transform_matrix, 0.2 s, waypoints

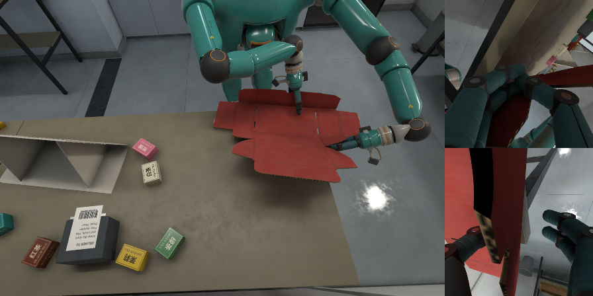R 390 99 807, 39 18 -90, -91 22 -35, 60, tips 0 -40 145, 12 37 147, -12 38 147. L 618 119 841, -17 -86 -49, 47 -50 72, 0, tips 0 3 143, 12 -1 145, -12 0 145. Base. Camera 938 -271 1491, -51 5 -86, 16 99 -4
right matrix: -0.140 -0.908 0.395 0.390 -0.958 0.225 0.177 0.099 -0.250 -0.353 -0.902 0.807; gripper: 0.060; thumb: 0.000 -0.040 0.145; index: 0.012 0.037 0.147; middle: -0.012 0.038 0.147
left matrix: 0.864 0.474 -0.170 0.618 0.107 -0.503 -0.857 0.119 -0.492 0.723 -0.486 0.841; gripper: 0.000; thumb: 0.000 0.003 0.143; index: 0.012 -0.001 0.145; middle: -0.012 0.000 0.145
base: 0.000 0.000 0.000

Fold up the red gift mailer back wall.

right matrix: -0.137 -0.928 0.347 0.389 -0.960 0.211 0.186 0.101 -0.246 -0.308 -0.919 0.795; gripper: 0.046; thumb: 0.000 -0.031 0.146; middle: -0.012 0.039 0.146
left matrix: 0.906 0.370 -0.206 0.613 0.033 -0.546 -0.837 0.117 -0.422 0.752 -0.507 0.846; thumb: 0.000 -0.012 0.134; index: 0.012 0.011 0.138; middle: -0.012 0.011 0.139
